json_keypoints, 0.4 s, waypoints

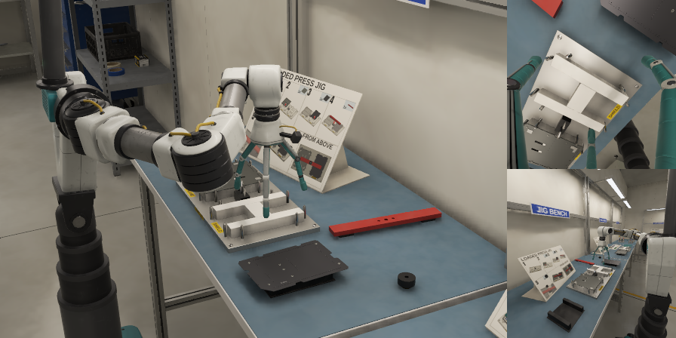R 442 -294 959, 0 1 -100, -100 -3 0, 175, tips 0 -97 199, 85 49 199, -85 49 199. Base. Camera -158 -1678 1693, 34 85 -40, 92 -39 -3
{"arm": {"points": [442.2, -295.0, 1078.7, 539.8, -291.5, 958.9, 345.0, -296.8, 958.5], "thumb": [0.0, -97.1, 199.4], "index": [84.8, 48.8, 199.2], "middle": [-84.6, 48.9, 198.7]}, "base": [0.0, 0.0, 0.000]}

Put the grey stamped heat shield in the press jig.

{"arm": {"points": [439.5, -477.2, 1071.8, 536.9, -473.7, 951.8, 342.1, -480.8, 951.8], "thumb": [0.0, -97.2, 199.4], "index": [84.8, 48.7, 199.3], "middle": [-84.0, 48.9, 199.1]}, "base": [0.0, -0.1, 0.000]}
